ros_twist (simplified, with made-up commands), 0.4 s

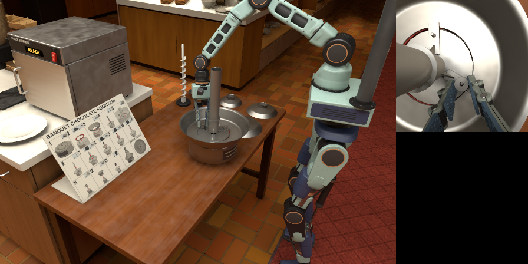R 543 82 138, -10 20 -97, 89 46 0, 24. Base. Camera 151 1313 923, 27 -80 -54, -95 -33 1

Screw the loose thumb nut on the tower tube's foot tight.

twist: {linear: {x: -0.001, y: -0.001, z: 0.000}, angular: {x: 0.00, y: -0.02, z: -0.02}}
gripper: {position: 0.039}
cmd_vel: {linear: {x: 0.000, y: 0.000}, angular: {z: 0.000}}
